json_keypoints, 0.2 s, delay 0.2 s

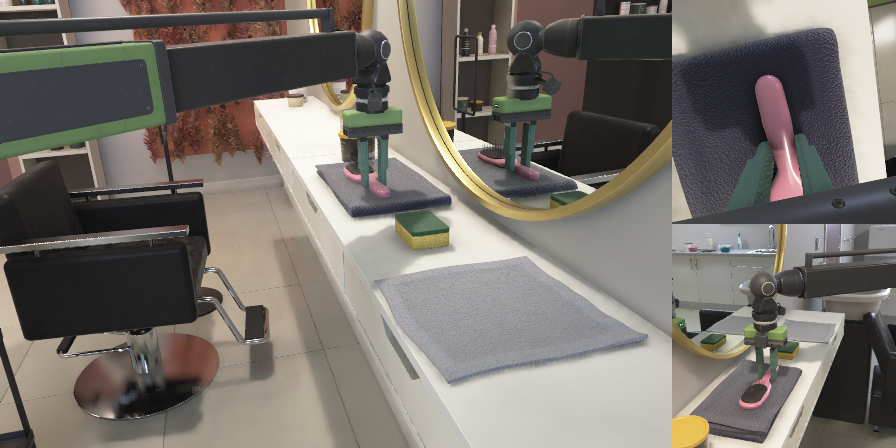R 727 587 39, 0 0 -100, -100 -2 0, 25. Camera 429 -452 358, 19 91 -36, 97 -22 -5
{"arm": {"points": [727.6, 586.2, 158.8, 749.9, 586.9, 38.7, 704.6, 586.1, 38.9]}}

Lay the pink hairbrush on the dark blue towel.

{"arm": {"points": [727.7, 586.4, 158.4, 764.4, 587.3, 38.2, 690.1, 586.0, 38.5]}}
